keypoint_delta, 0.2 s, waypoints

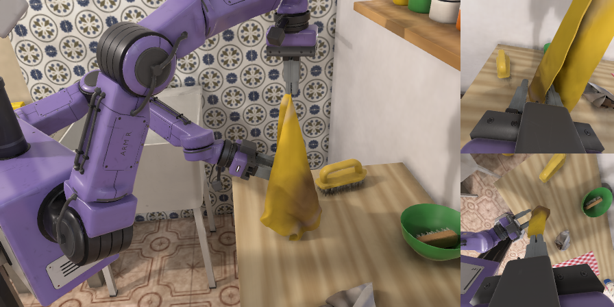R 108 296 762, 1 100 4, 96 0 -28, 2. L 81 519 777, 91 41 -4, -5 0 -100, 38. Camera 684, -4 51 86, 100 8 0

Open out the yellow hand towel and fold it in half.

R500500500496500501504500499 L499538497
